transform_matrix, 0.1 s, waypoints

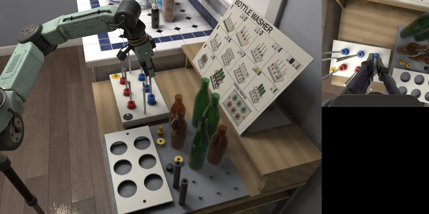R 708 197 992, 28 6 -96, 18 -98 -1, 6. Base. Camera 526 -566 1582, 20 68 -70, 96 -27 1
matrix: 0.943 0.182 0.279 0.708 0.173 -0.983 0.057 0.197 0.285 -0.005 -0.959 0.992; gripper: 0.006
base: 0.000 0.000 0.000

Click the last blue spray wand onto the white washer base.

matrix: 0.943 0.181 0.279 0.707 0.172 -0.983 0.057 0.196 0.285 -0.006 -0.959 0.994; gripper: 0.000
